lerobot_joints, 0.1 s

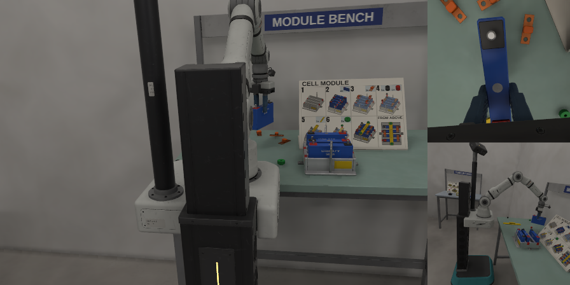R joints 4 41 84 0 56 22, 676 -39 161, 0 0 -100, -43 -90 0, 27. Torso joints 573. Base. Camera -898 -154 532, 93 20 -31, 19 -98 -6
{"j1.pos": 3.6, "j2.pos": 40.7, "j3.pos": 83.5, "j4.pos": -0.2, "j5.pos": 55.9, "j6.pos": 22.0, "grip.pos": 24, "t1.pos": 573.0, "forward.pos": 0.0, "left.pos": 0.0, "turn_left.pos": 0.0}

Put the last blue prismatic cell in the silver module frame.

{"j1.pos": 7.7, "j2.pos": 33.5, "j3.pos": 93.3, "j4.pos": -0.1, "j5.pos": 53.4, "j6.pos": 30.5, "grip.pos": 1, "t1.pos": 573.2, "forward.pos": 0.1, "left.pos": 0.0, "turn_left.pos": 0.0}
